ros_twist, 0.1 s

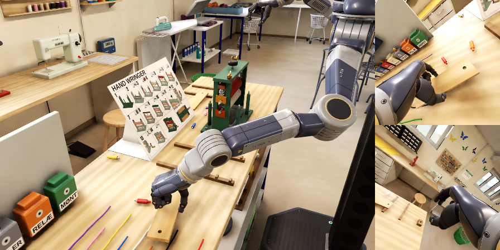R 487 -358 388, 42 0 -91, 91 -1 42, 41, tips 15 19 124, 23 75 125, 6 75 125, -10 41 66, -21 40 59. L 448 673 43, 0 1 -100, -98 -22 0, 33, tips 15 -15 124, 15 -80 126, 7 -45 63, -10 -43 56, -22 -42 51. Base. Camera 158 1184 600, 37 -80 -47, -91 -42 0

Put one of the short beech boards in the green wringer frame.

right_twist: {linear: {x: 0.000, y: 0.000, z: 0.000}, angular: {x: 0.00, y: 0.00, z: 0.00}}
right_gripper: {position: 0.041}
right_thumb: {thumb_x: 0.000, thumb_y: 0.000, thumb_z: 0.000}
right_index: {index_x: 0.000, index_y: 0.000, index_z: 0.000}
right_middle: {middle_x: 0.000, middle_y: 0.000, middle_z: 0.000}
right_ring: {ring_x: 0.000, ring_y: 0.000, ring_z: 0.000}
right_little: {little_x: 0.000, little_y: 0.000, little_z: 0.000}
left_twist: {linear: {x: -0.001, y: 0.000, z: 0.021}, angular: {x: 0.00, y: 0.00, z: 0.00}}
left_gripper: {position: 0.018}
left_thumb: {thumb_x: 0.000, thumb_y: 0.000, thumb_z: 0.000}
left_index: {index_x: 0.000, index_y: 0.000, index_z: 0.000}
left_middle: {middle_x: 0.000, middle_y: 0.000, middle_z: 0.000}
left_ring: {ring_x: 0.000, ring_y: 0.000, ring_z: 0.000}
left_little: {little_x: 0.000, little_y: 0.000, little_z: 0.000}
cmd_vel: {linear: {x: 0.000, y: 0.000}, angular: {z: 0.00}}
